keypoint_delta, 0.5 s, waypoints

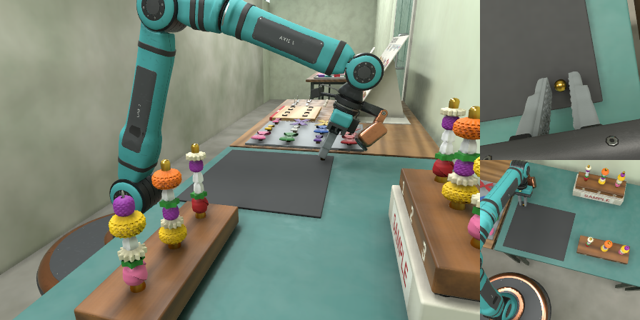R 213 273 848, -36 93 12, 30 0 95, 20. Camera 301, -1 32 95, 100 4 0

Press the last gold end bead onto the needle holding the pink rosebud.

R500505501503500502500500493
